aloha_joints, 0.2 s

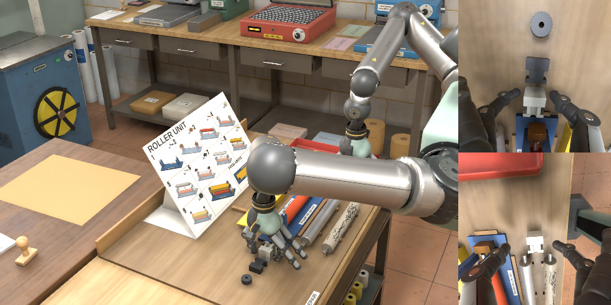R joints 123 36 -121 136 -64 11 5, 374 -160 936, 0 0 -100, -100 -1 0, 70, tips 0 -50 146, 23 102 129, 0 38 147, -23 102 129. L joints 114 42 -125 116 -66 8 -20, 476 225 893, 0 0 -100, 100 0 0, 48, tips 0 34 145, 23 -103 129, 0 -31 147, -23 -101 130. Torso joints 700. Base. Camera -54 1201 1825, 47 -73 -49, -86 -51 -5
[1.997, 0.726, -2.180, 2.020, -1.149, 0.146, -0.343, 0.38, 0.000, 0.034, 0.145, 0.023, -0.103, 0.129, 0.000, -0.031, 0.147, -0.023, -0.101, 0.130, 2.144, 0.627, -2.119, 2.380, -1.113, 0.185, 0.090, 0.56, 0.000, -0.050, 0.146, 0.023, 0.102, 0.129, 0.000, 0.038, 0.147, -0.023, 0.102, 0.129, 0.700, 0.000, 0.000, 0.000]

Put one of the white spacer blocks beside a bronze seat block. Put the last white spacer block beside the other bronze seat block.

[1.994, 0.727, -2.182, 2.022, -1.147, 0.142, -0.343, 0.38, 0.000, 0.034, 0.145, 0.023, -0.103, 0.129, 0.000, -0.032, 0.147, -0.023, -0.103, 0.129, 2.152, 0.619, -2.137, 2.381, -1.097, 0.181, 0.092, 0.46, 0.000, -0.041, 0.146, 0.023, 0.102, 0.129, 0.000, 0.033, 0.147, -0.023, 0.102, 0.129, 0.699, 0.000, 0.000, 0.000]
